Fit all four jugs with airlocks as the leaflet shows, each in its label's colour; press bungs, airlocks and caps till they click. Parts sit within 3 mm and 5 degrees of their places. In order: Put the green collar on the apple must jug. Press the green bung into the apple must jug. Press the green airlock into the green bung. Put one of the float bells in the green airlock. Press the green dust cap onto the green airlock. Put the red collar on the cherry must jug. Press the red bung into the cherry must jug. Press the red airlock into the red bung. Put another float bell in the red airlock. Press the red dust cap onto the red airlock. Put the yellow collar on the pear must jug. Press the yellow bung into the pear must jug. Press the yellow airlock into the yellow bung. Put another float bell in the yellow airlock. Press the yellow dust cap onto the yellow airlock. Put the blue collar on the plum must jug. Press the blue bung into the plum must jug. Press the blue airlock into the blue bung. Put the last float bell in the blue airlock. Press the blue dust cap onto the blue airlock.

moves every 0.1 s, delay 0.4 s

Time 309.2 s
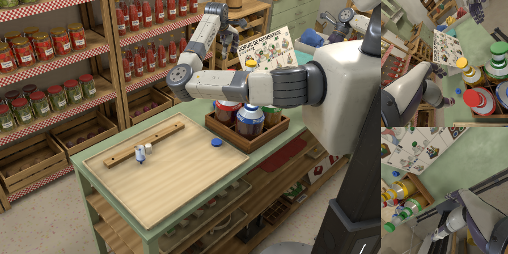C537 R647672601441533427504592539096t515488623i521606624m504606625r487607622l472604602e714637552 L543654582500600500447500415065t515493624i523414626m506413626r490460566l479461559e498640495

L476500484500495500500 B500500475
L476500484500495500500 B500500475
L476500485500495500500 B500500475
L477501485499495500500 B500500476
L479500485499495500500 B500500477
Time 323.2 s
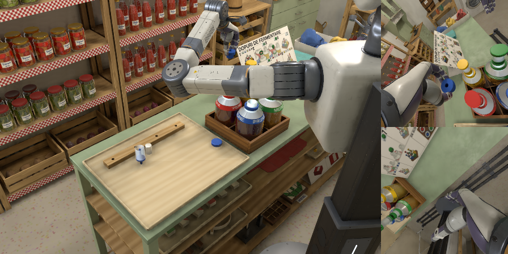C537 R670672596431533436510592538096t515488623i521606624m504606625r487607622l472604602e729637537 L543652582500600500446500416030t515478624i525431625m507434625r490457556l478458551e494637497

L524500515501505500500i495524491 B500500525
L524500514500505500500 B500500525
L524499514500505500500 B500500525
L524500514500505500500 B500500524
L523500514500505500500 B500500523
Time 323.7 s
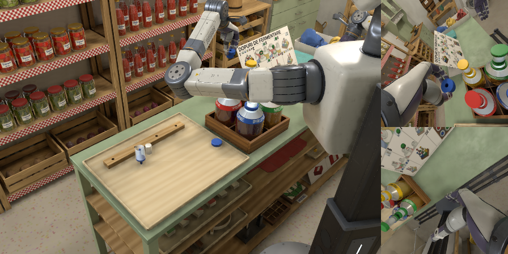C537 R656672599437533430506592538096t515488623i521606624m504606625r487607622l472604602e720637546 L544652583500600501446501416030t515478624i525431625m507434625r490457556l478458551e496639497

L522500514500505500500 B500500523
L520499513500504500500 B500500522
L520500512500504500500 B500500520
L519500511500504500500e509496514 B500500519
L517500510501504500500 B500500517
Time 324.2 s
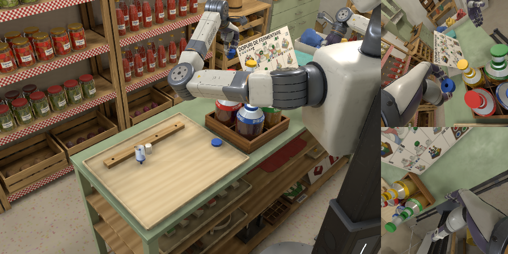C537 R643672601443533425503592539096t515488623i521606624m504606625r487607622l472604602e711637554 L544652582500600500446500416030t515478624i524431625m507434625r490457556l478458551e499640497

L515499509501503500500 B500500516
L514501508500503500500 B500500514
L512500508t506459483m499517493 B500500513
L510500507500502500500 B500500511
L508499505500502500500 B500500509
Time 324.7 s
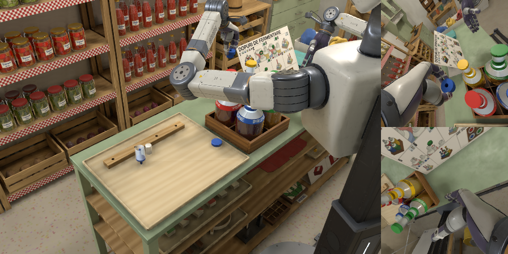C537 R632672602448533421500592539096t515488623i521606624m504606625r487607622l472604602e703637560 L544652582500600501446501416030t515478624i524431625m507434625r490457556l478458551e501639495

L506500504 B500500507
L505500503500501500500 B500500504
B500500502
hold
hold
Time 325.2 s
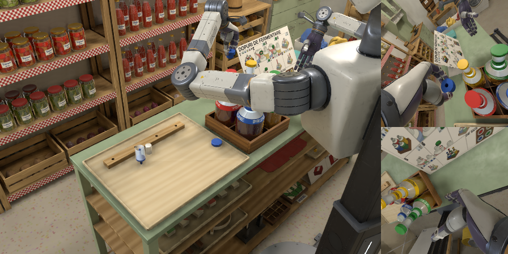C537 R626672602452533419499592539096t515488623i521606624m504606625r487607622l472604602e698637563 L543652582500600500446500416030t516478624i524431625m506435625r490457556l478458551e502638494

L503500495500498500500
L506500488500495500500
L510500480500492500500
L513500474500489500500
L516501467500486500500
L520501461500483500500
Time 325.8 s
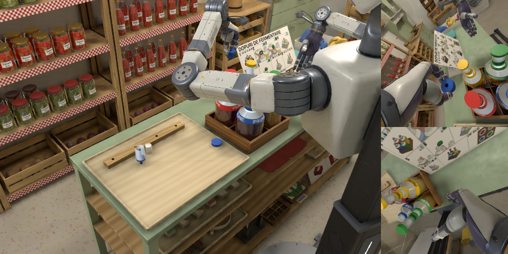C537 R625672602452533419498592539096t515488623i521606624m504606625r487607622l472604602e697637564 L544652582500600500447500415030t516478624i523431625m506435625r490457556l478458551e502639494

L521502459499482500500
L523504459499482500500
L523509462499482500500
L523514466500483499500
L519521472499485499500t504459483
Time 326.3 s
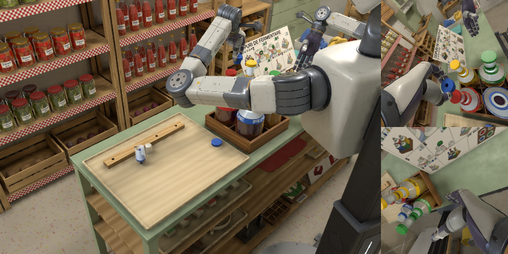C537 R625672602452533419498592539096t515488623i521606624m504606625r487607622l472604602e697637564 L550652568500600501465501406030t516478624i523431625m506435625r490457556l478458551e498641486

L515527478499488500500
L511535485499492500500
L508541491500495499500
L503541496
L501535498e499513485
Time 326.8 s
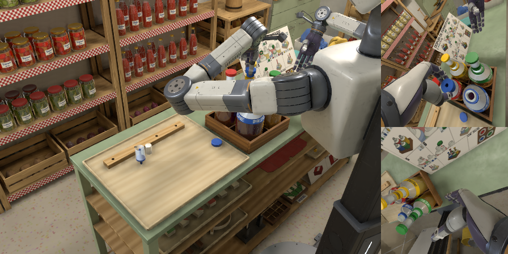C537 R625672602452533419498592539096t515488623i521606624m504606625r487607622l472604602e697637564 L561658549500600501495501400030t516478624i523431625m506435625r490457556l478458551e497645482

L500527499
L500518499
L500510500
L500504500
hold
